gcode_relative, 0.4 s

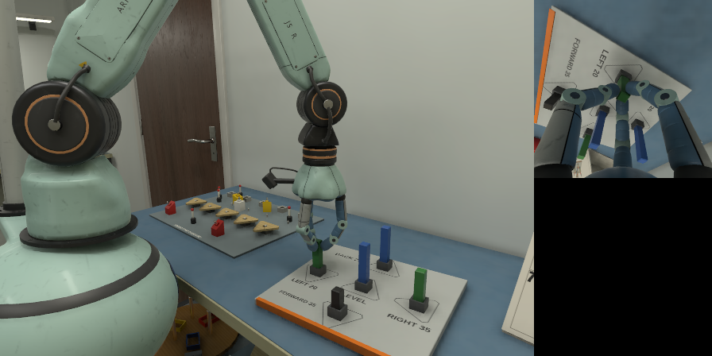R 319 -209 79, -2 2 -100, 99 11 -2, 11, tips 0 -14 145, 13 5 147, -12 6 147. Base. Camera -153 -591 348, 66 72 -23, 73 -68 -4

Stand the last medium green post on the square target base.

G91 G1 X0.2 Y-0.2 Z-3.8 A0.0 B0.0 C0.0 S0.0
M100 (index) 6.5 1.8 3.6
M100 (middle) -7.5 1.1 3.9
